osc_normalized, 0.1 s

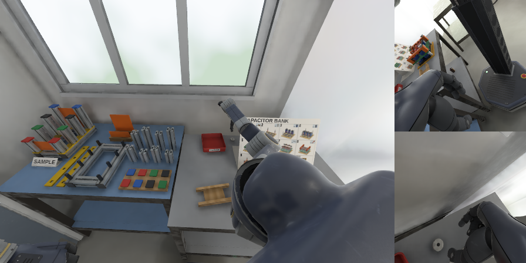R 435 -731 109, 0 0 -100, -25 -97 0, 29, tips 15 16 124, 15 77 125, 6 44 74, -10 40 66, -21 39 59. L 338 167 163, 0 0 -100, 68 74 0, 40, tips 15 -19 124, 24 -74 125, 6 -74 126, -10 -40 66, -21 -39 60. Base. Head -43 39. Camera 96 -60 654, 57 -53 -63, -68 -73 0

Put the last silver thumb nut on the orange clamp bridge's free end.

[0.002, 0.001, -0.096, 0.000, 0.000, 0.000, 0.39, 0.000, 0.000, 0.000, 0.000, 0.000, 0.000, 0.000, 0.000, 0.000, 0.000, 0.000, 0.000, 0.000, 0.000, 0.000, 0.000, 0.000, 0.000, 0.000, 0.000, 0.000, 0.17, 0.000, 0.000, 0.000, 0.000, 0.000, 0.000, 0.000, 0.000, 0.000, 0.000, 0.000, 0.000, 0.000, 0.000, 0.000, 0.000, 0.000, 0.000, 0.000, 0.000]
